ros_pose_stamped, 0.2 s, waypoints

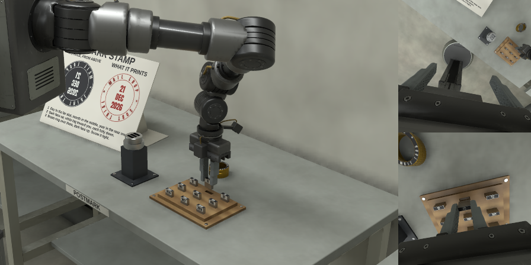R 369 -450 61, 0 0 -100, -39 -92 0, 24. L 313 -50 510, 0 0 -100, 0 -100 0, 110. Camera -1116 -1026 890, 85 35 -40, 38 -92 1
right_pose: {position: {x: 0.3686, y: -0.4505, z: 0.0614}, orientation: {x: 0.980, y: -0.201, z: 0.000, w: 0.000}}
right_gripper: {position: 0.0243}
left_pose: {position: {x: 0.3128, y: -0.0501, z: 0.5095}, orientation: {x: -1.000, y: -0.001, z: 0.001, w: 0.000}}
left_gripper: {position: 0.1100}

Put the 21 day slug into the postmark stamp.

right_pose: {position: {x: 0.3693, y: -0.4446, z: 0.0911}, orientation: {x: 0.980, y: -0.201, z: 0.000, w: 0.001}}
right_gripper: {position: 0.0214}
left_pose: {position: {x: 0.3126, y: -0.0499, z: 0.5096}, orientation: {x: -1.000, y: -0.001, z: 0.000, w: 0.000}}
